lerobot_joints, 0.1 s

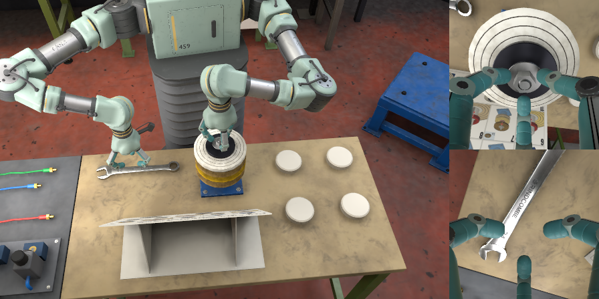R joints 96 58 -127 139 -139 80 -111, 318 -272 869, 4 -1 -100, 99 -11 4, 48, tips 0 -32 133, 27 16 132, -28 16 133. L joints 80 14 -71 113 -147 140 168, 399 8 1018, 0 0 -100, -56 83 0, 35, tips 0 25 146, 22 -13 146, -22 -13 146. Torso joints 399. Base. Camera 1101 -131 1936, -58 13 -80, 21 98 0
{"right_j1.pos": 95.8, "right_j2.pos": 58.4, "right_j3.pos": -127.4, "right_j4.pos": 138.9, "right_j5.pos": -138.8, "right_j6.pos": 79.5, "right_j7.pos": -110.8, "right_grip.pos": 34, "right_thumb_x.pos": 0.0, "right_thumb_y.pos": -31.8, "right_thumb_z.pos": 132.7, "right_index_x.pos": 27.4, "right_index_y.pos": 15.8, "right_index_z.pos": 132.0, "right_middle_x.pos": -27.8, "right_middle_y.pos": 16.2, "right_middle_z.pos": 132.6, "left_j1.pos": 79.7, "left_j2.pos": 13.6, "left_j3.pos": -71.5, "left_j4.pos": 112.9, "left_j5.pos": -146.9, "left_j6.pos": 139.6, "left_j7.pos": 167.5, "left_grip.pos": 25, "left_thumb_x.pos": 0.0, "left_thumb_y.pos": 25.4, "left_thumb_z.pos": 146.2, "left_index_x.pos": 22.2, "left_index_y.pos": -13.0, "left_index_z.pos": 146.5, "left_middle_x.pos": -21.9, "left_middle_y.pos": -13.0, "left_middle_z.pos": 146.3, "t1.pos": 399.5, "forward.pos": 0.0, "left.pos": 0.0, "turn_left.pos": 0.0}

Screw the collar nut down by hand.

{"right_j1.pos": 95.8, "right_j2.pos": 58.4, "right_j3.pos": -127.4, "right_j4.pos": 138.9, "right_j5.pos": -138.8, "right_j6.pos": 79.5, "right_j7.pos": -110.7, "right_grip.pos": 34, "right_thumb_x.pos": 0.0, "right_thumb_y.pos": -31.9, "right_thumb_z.pos": 132.7, "right_index_x.pos": 27.6, "right_index_y.pos": 16.0, "right_index_z.pos": 132.1, "right_middle_x.pos": -28.4, "right_middle_y.pos": 15.8, "right_middle_z.pos": 132.8, "left_j1.pos": 79.6, "left_j2.pos": 13.6, "left_j3.pos": -71.3, "left_j4.pos": 113.0, "left_j5.pos": -147.4, "left_j6.pos": 140.0, "left_j7.pos": 169.1, "left_grip.pos": 25, "left_thumb_x.pos": 0.0, "left_thumb_y.pos": 25.1, "left_thumb_z.pos": 146.2, "left_index_x.pos": 21.8, "left_index_y.pos": -13.2, "left_index_z.pos": 146.5, "left_middle_x.pos": -21.9, "left_middle_y.pos": -13.2, "left_middle_z.pos": 146.0, "t1.pos": 399.5, "forward.pos": 0.0, "left.pos": 0.0, "turn_left.pos": 0.0}
